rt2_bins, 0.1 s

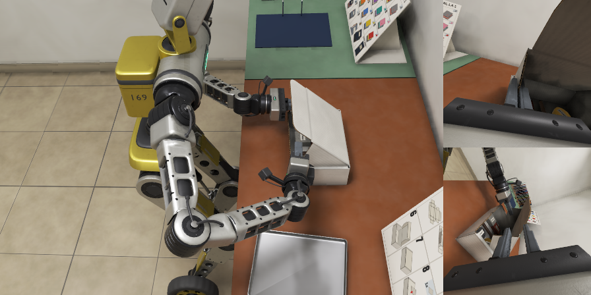R 361 -159 203, 6 99 -14, 13 13 98, 26. L 404 118 117, 100 5 -7, 5 -100 3, 2. Base. Camera 298 -1066 1221, -11 67 -74, 99 8 -7

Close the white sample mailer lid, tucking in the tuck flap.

0 129 129 130 133 142 129 194 128 128 128 128 128 128 255 128 128 128
